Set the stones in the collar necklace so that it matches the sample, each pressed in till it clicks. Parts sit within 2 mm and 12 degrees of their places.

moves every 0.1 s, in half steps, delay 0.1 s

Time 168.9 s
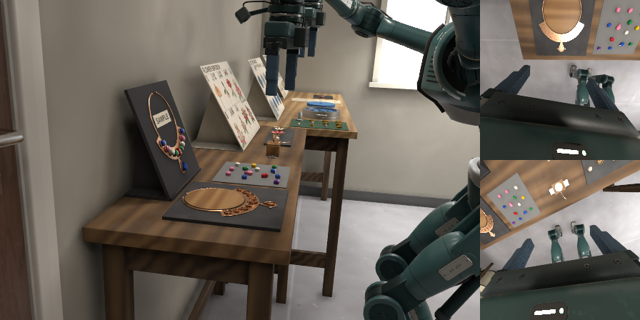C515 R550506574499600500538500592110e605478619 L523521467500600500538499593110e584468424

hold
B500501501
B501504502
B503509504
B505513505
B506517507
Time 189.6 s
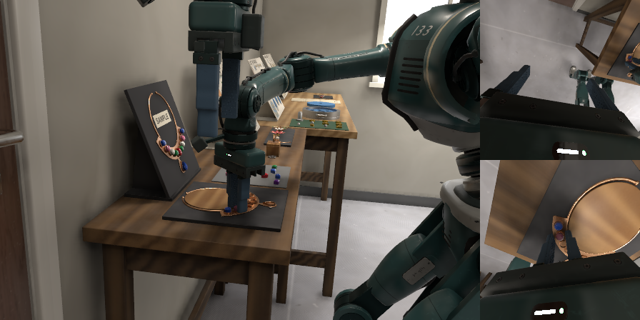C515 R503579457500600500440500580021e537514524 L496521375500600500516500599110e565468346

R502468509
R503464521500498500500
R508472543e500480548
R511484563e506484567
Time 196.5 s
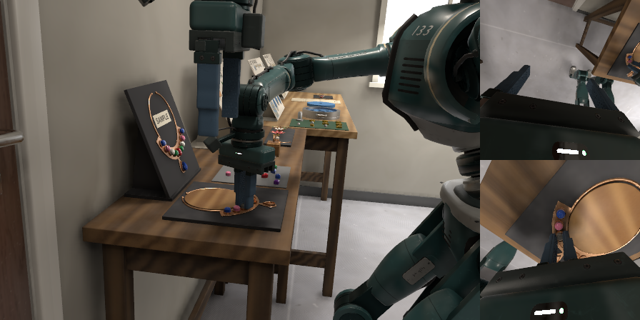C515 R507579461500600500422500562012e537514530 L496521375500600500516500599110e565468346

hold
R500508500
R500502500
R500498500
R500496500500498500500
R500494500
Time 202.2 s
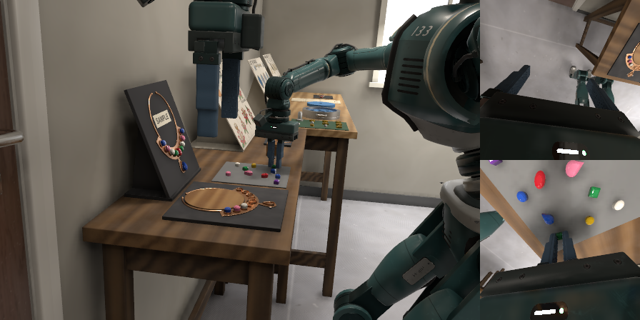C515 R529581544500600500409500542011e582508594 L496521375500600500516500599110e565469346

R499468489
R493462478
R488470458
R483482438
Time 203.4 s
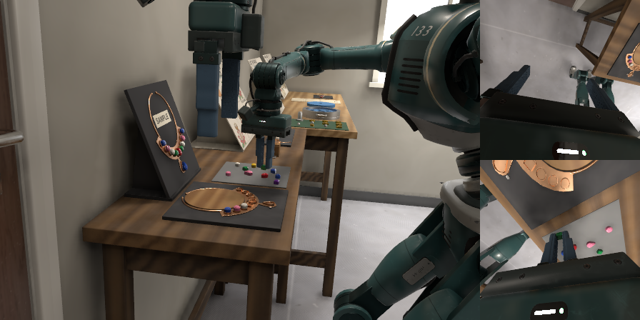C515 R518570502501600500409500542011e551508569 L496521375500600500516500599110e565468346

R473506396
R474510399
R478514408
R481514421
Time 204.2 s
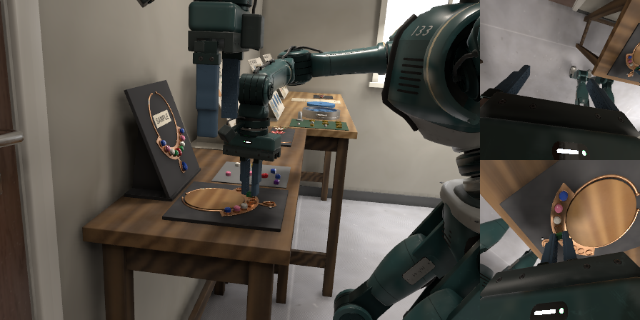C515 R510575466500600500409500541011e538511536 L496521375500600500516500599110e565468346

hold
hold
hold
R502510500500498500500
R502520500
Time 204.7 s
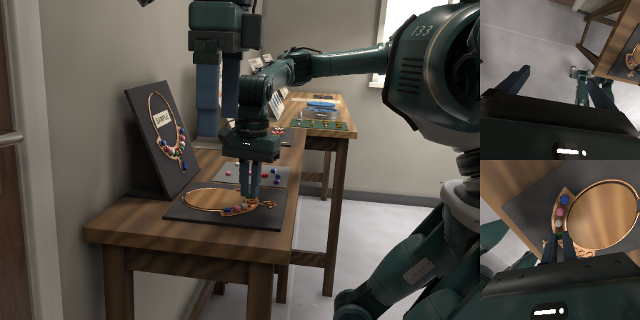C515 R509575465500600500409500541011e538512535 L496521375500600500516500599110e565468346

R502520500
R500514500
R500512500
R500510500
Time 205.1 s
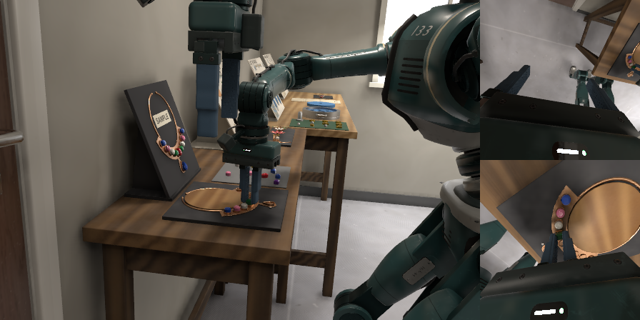C515 R510579465500600500409500541011e538514535 L496521375500600500516500599110e565468346

R500510500
R500512500
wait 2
R500508500
R500502500
R500498500
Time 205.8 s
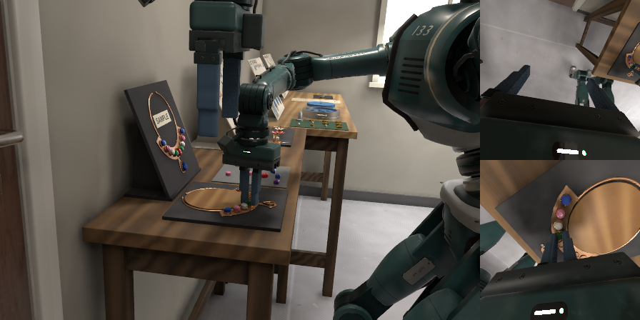C515 R510579465500600500409500541011e538514535 L496521375500600500516500599110e565468346

R500496500
R500494500
hold
R500498500
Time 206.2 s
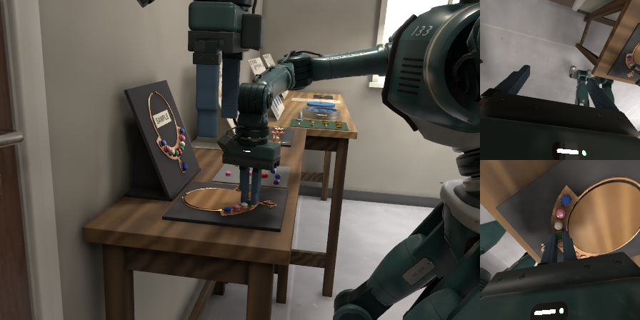C515 R510578465500600500409500541011e538514535 L496521375500600500516500599110e565468346

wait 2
R500504500
R500506500
R500504500
R500502500500500500514
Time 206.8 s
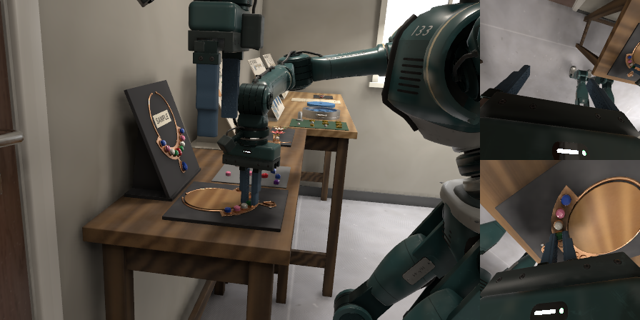C515 R510579465500600500409500541011e538514535 L496521375500600500516500599110e565468346

R500502500500500500511
hold
hold
R500498500
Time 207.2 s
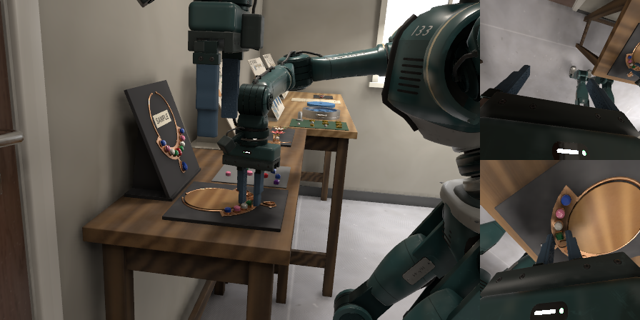C515 R510579465500600500409500541022e538514535 L496521375500600500516500599110e565468346

R500490500
R501478502e497480503
R501468511500496500500
R505464522500490500507
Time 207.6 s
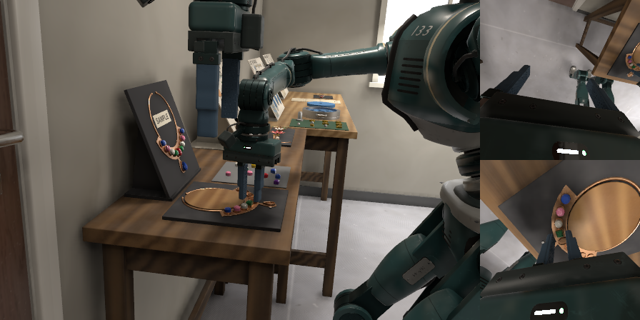C515 R510576466500600500408500540022e538512536 L496521375500600500516500599110e565468346

R508472543500480500500
R512482565500470500500
R516490584500460500500
R518494599500454500500
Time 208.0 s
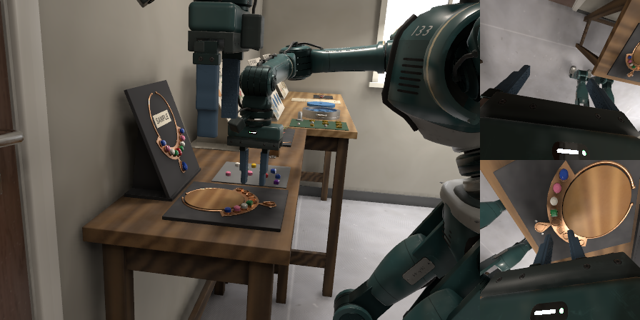C515 R512571477499600500403500523029e539509545 L496521375500600500516499599110e565468346

R521500606500452498500
R521504606500450498500e546488586
R521510606500450498500
R519514606500452500500
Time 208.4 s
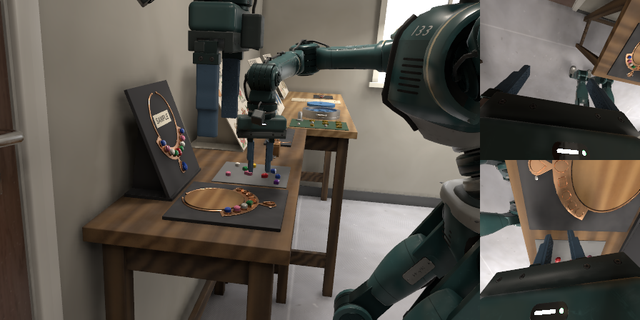C515 R516571500500600500401500486029e548507565 L496521375500600501516499599110e565468346

R517520595500456500500
R517520581500462500500
R512518559500472498500
R507514539502482499500
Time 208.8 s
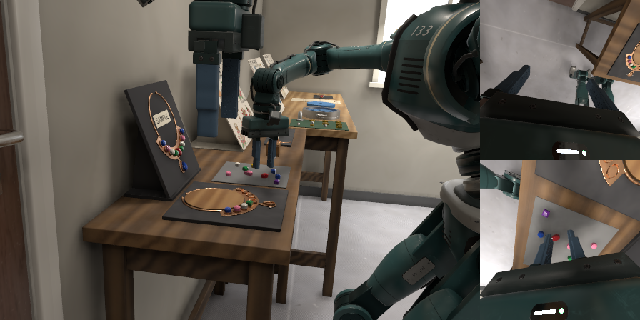C515 R520575519500600499410499457029e561507580 L496521375500600500516499599110e565468346

R503508519502492500500
hold
R500500502500500500500
hold
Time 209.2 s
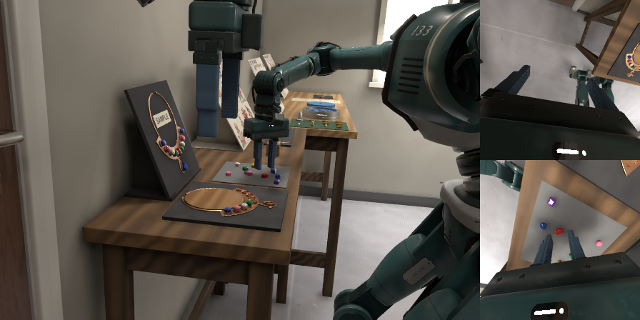C515 R520576523500600500412500452029e564508583 L496521375500600500516500599110e565468346

hold
R502512499500498500500
R504524499500494500500
R502524499
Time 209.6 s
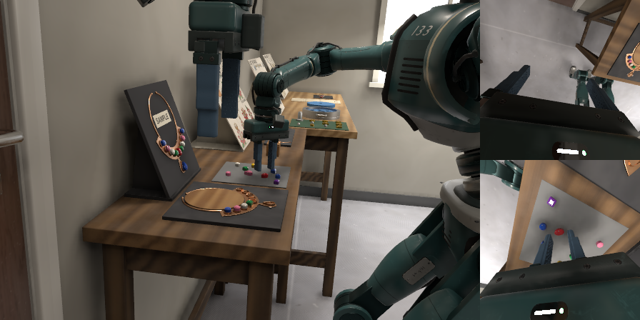C515 R521578523500600500413500451029e564508583 L496521375500600500516500599110e565468346

R500516500e497500497
R500508500
R500502500
hold
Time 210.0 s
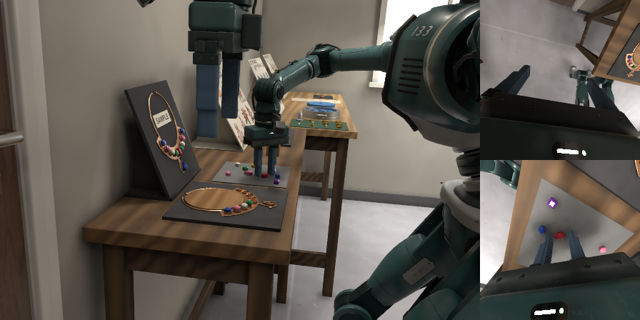C515 R521581523500600500414500450029e564509583 L496521375500600500516500599110e565469346

R500500500500500500482
hold
hold
hold
R500496500
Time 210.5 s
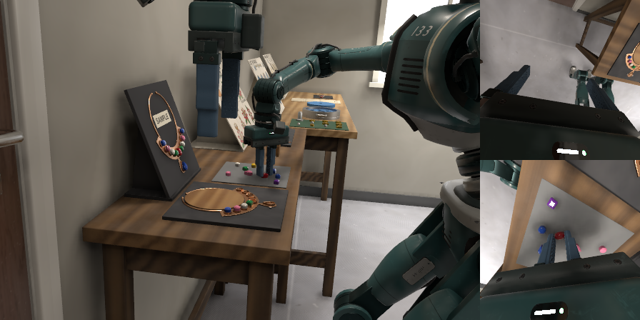C515 R521581523500600500414500450019e564509583 L496521375500600500516500599110e565469346

R500486500
R499474496500502500490
R497464487500506500500
R495464470500512500500
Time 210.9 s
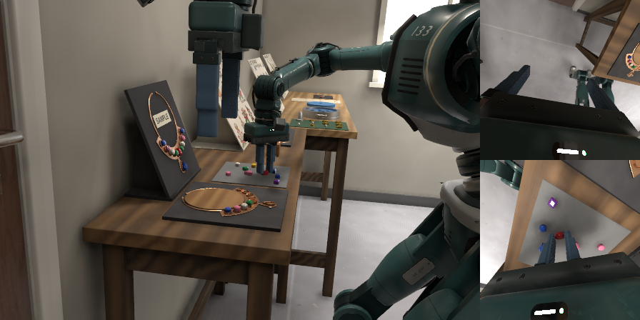C515 R521578523500600500413500450019e564508583 L496521375500600500516500599110e565469346

R490476450500518500500
R487484431500526500500
R482488415500532500500
R481492404500536500500e441498430
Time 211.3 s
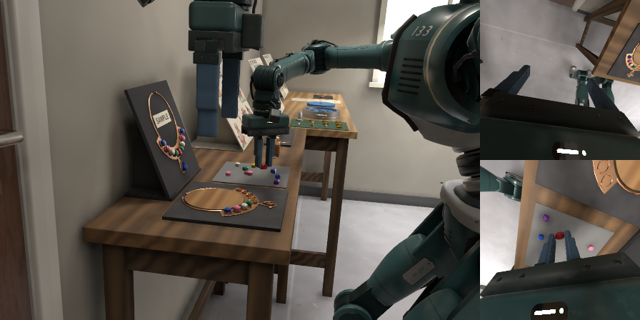C515 R519572512500600500407500462018e557506577 L496521375500600500516500599110e565468346

R481496402500536500500
R481500402500536500500
R481506402500536500500
R482510409500534502500
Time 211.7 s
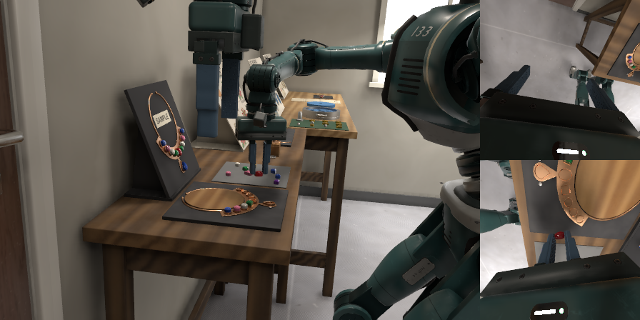C515 R515571491500600500401500489018e545507560 L496521375500600500516500599110e565469346

R486512418500532502500
R489512435498526501500
R490512456498516500500
R494510476500510500500
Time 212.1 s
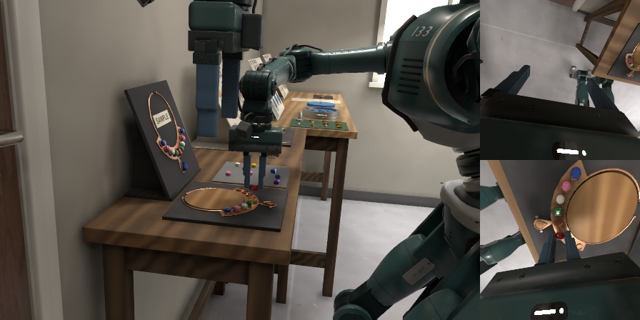C515 R512573474500600500401500512018e539510544 L496521375500600500516500599110e565469346

R499504489
hold
hold
hold
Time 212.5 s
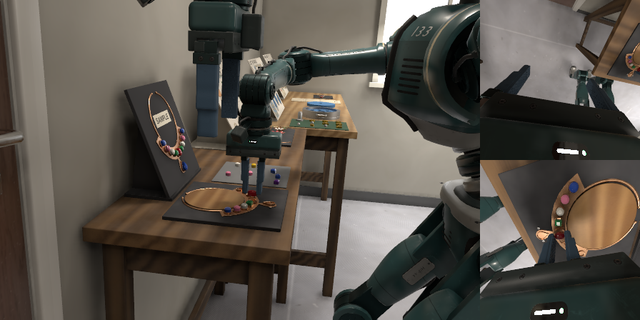C515 R511575470500600500401500516018e538511541 L496521375500600500516500599110e565469346

R500510500
R500520500
R502520500
R500514500e499500496
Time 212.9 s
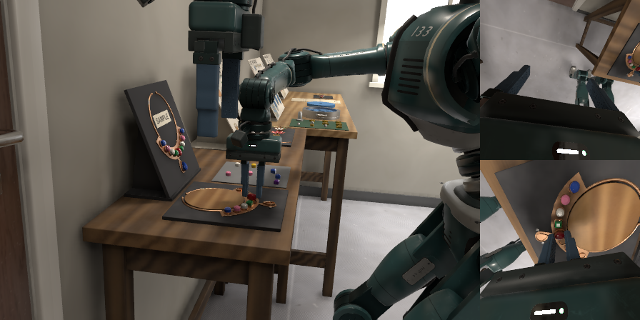C515 R511578470500600500401500516018e539513540 L496521375500600500516500599110e565469346

R500512500
R500510500
R500512500
R500514500
hold
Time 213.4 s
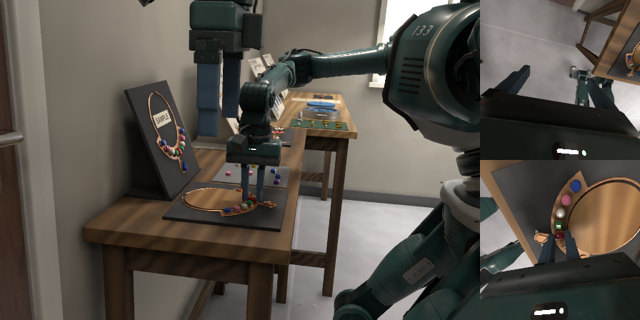C515 R511579470500600500401500516018e539513540 L496521375500600500516500599110e565468346

hold
R500508500
R500500500
R500498500
R502494500
hold
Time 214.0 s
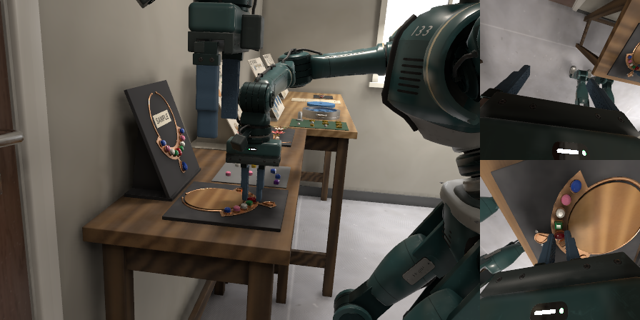C515 R511579470500600500401500516018e539513540 L496521375500600500516499599110e565469346

hold
hold
R498502500
R500506500
hold
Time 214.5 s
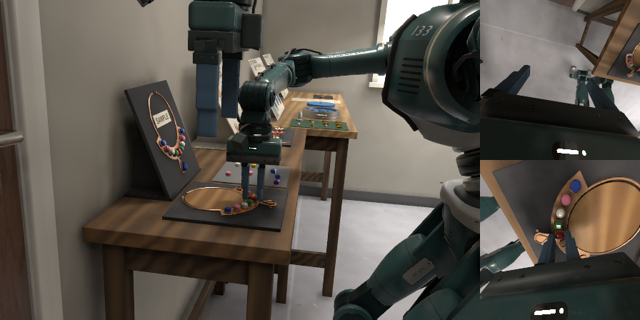C515 R511578471500600500401500516018e539513540 L496521375500600500516500599110e565468346

R500502500500500500514
R500502500500500500510
hold
hold
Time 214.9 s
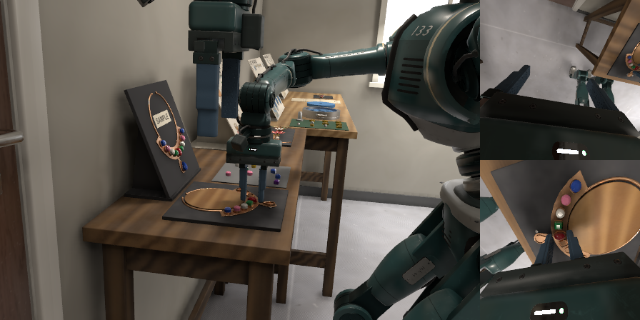C515 R511579470500600500401500516029e539513540 L496521375500600500516500599110e565468346

R500498500
R500490500
R500478502
R499468510500496500500
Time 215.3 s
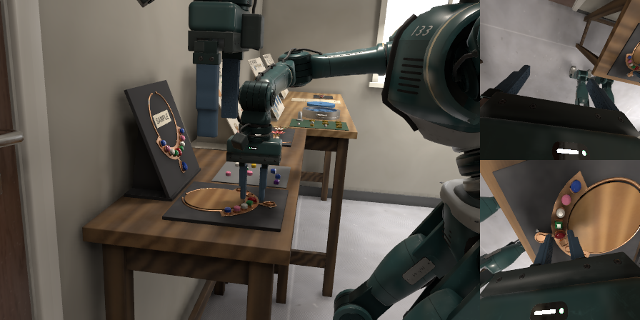C515 R511577471500600500401500516028e539513540 L496521375500600500516500599110e565468346

R499462520500492500493
R498470541500484500500
R496484563500476500500
R495492583500468500500e525484572
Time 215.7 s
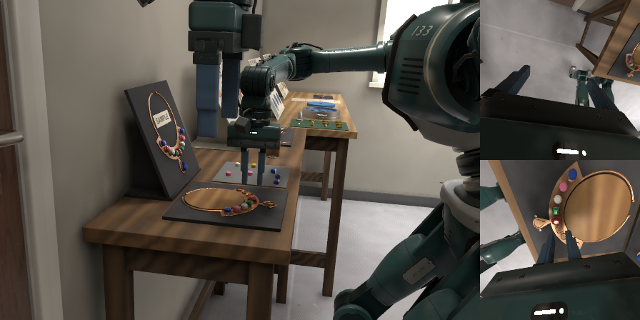C515 R511571477500600500400500507021e539509545 L496521375500600500516499599110e565468346

R496492596500462500500
R497496602500460498500
R497500602500460498500
R495504602500460500500
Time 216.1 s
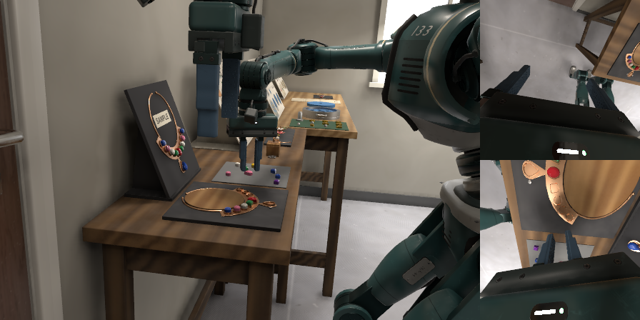C515 R510570498500600500402500479021e546506562 L496521375500600501516499599110e565468346

R495508602500460500500
R496512604500460500500e547492557
R497516602500460500500
R495518592500464500500
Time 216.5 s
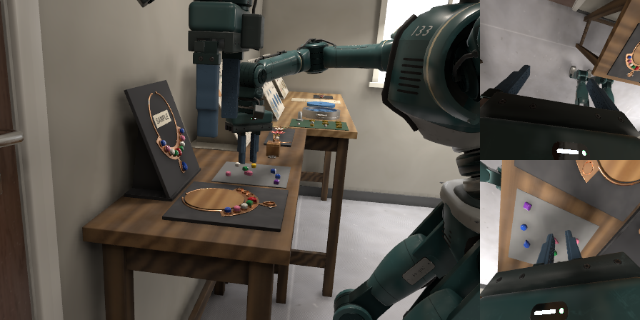C515 R509572521500600499413499451021e557506576 L496521375500600500516499599110e565469346

R497520578500470498500
R498516557502476500500
R499514537502484500500
R499508518
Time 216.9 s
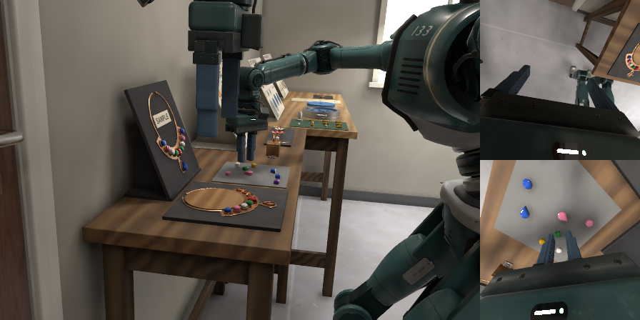C515 R508575536500600500425500434021e565507584 L496521375500600500516499599110e565469346

hold
R500500500
R500500500500500500500
hold
R500502500
R500514500500498500500
R500524500500496500500
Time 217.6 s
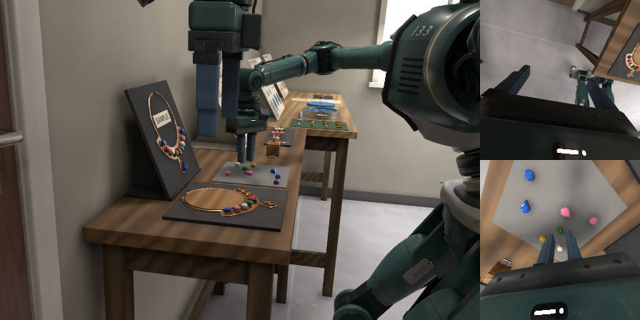C515 R508576537500600500426500433021e566507584 L496521375500600500516500599110e565468346

R500524500
R500516500
R502508500
hold
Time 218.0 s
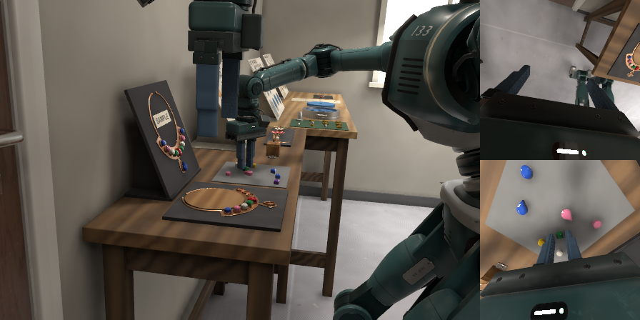C515 R508581537500600500427500432021e565509584 L496521375500600500516500599110e565468346

R500500500
R498500500500500500485
hold
R500500500
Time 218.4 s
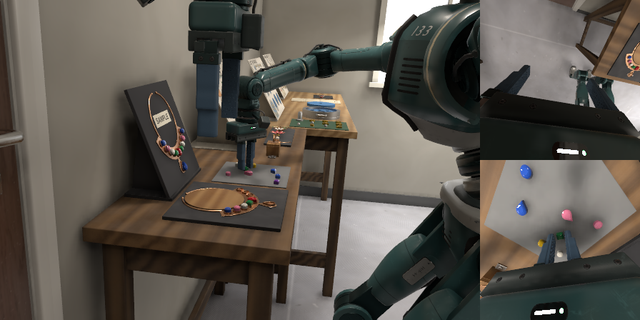C515 R508581537500600500427500432015e565509584 L496521375500600500516500599110e565468346

hold
hold
R500490500
R500480498
R500468492500502500500
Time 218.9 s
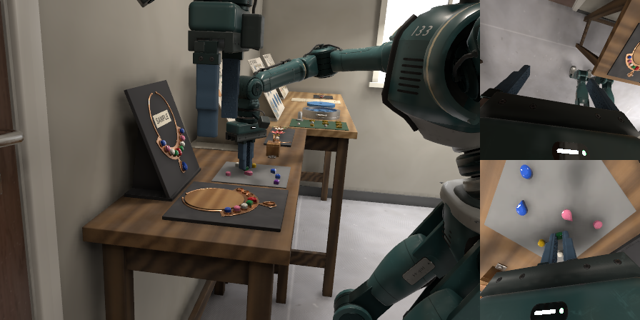C515 R508580537500600500427500432011e565509584 L496521375500600500516500599110e565468346

R501464482500506500500
R502468461500512500500e483484487
R503480441500518500500e471488476
R503486424500524500500
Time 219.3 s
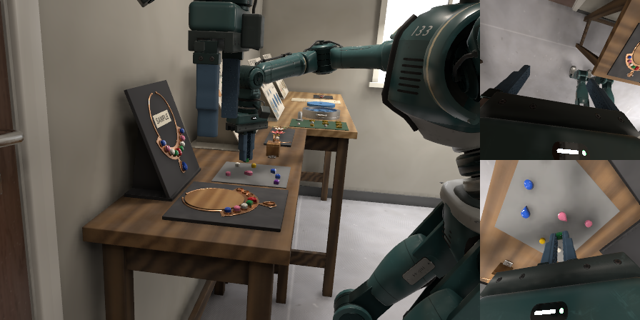C515 R508573533500600500424500435011e564506583 L496521375500600500516500599110e565468346

R504488410500528500500
R503490406500528500500
R504494404500528500500
R503500406500530500500e455502441
